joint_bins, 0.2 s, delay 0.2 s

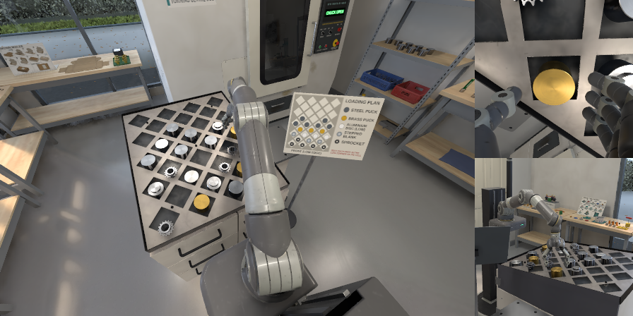R joints 19 60 -3 48 -18 73 -82, 801 -276 122, 17 -6 -98, 76 64 9, 96, tips 0 -60 176, 30 58 178, 0 59 178, -30 59 178. Torso joints 828. Base. Head -27 48. Camera 11 120 798, 60 -31 -74, -45 -89 0

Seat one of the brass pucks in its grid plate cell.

128 128 128 127 128 128 128 161 128 128 128 128 128 128 128 128 128 128 128 128 128 128 128 128 128 128
